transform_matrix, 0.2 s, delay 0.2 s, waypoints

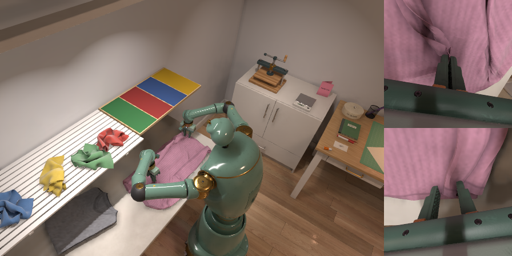R 530 -247 800, 0 0 -100, 98 17 0, 30. L 446 232 836, -21 0 -98, -97 9 21, 3. Base. Camera -234 966 2302, 37 -61 -70, -81 -58 8
right matrix: -0.174 0.985 -0.004 0.530 0.985 0.174 -0.003 -0.247 -0.003 -0.004 -1.000 0.800; gripper: 0.030
left matrix: -0.089 -0.973 -0.211 0.446 -0.996 0.092 -0.003 0.232 0.022 0.210 -0.977 0.836; gripper: 0.003
base: 0.000 0.000 0.000

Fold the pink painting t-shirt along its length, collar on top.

right matrix: -0.176 0.984 0.001 0.534 0.984 0.176 -0.003 -0.247 -0.003 0.000 -1.000 0.799; gripper: 0.011
left matrix: -0.089 -0.975 -0.205 0.446 -0.996 0.091 -0.002 0.232 0.021 0.204 -0.979 0.835; gripper: 0.000
